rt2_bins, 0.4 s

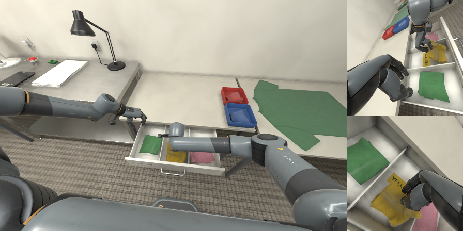R 463 32 775, -38 -5 -93, 93 0 -38, 0, tips 15 39 123, 24 56 124, 6 55 123, -14 43 56. L 510 259 917, -2 3 -100, -51 86 3, 33, tips 17 -22 123, 26 -71 125, 6 -72 125, -13 -40 67. Base. Head 6 50. Camera 127 8 1484, 64 7 -77, 10 -99 0

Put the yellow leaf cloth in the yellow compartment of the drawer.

0 136 129 113 131 129 127 255 128 128 128 128 128 128 128 128 128 128 128 128 128 128 128 128 128 128 167 128 128 128 128 128 128 128 128 128 128 128 128 128 128 128 128 128
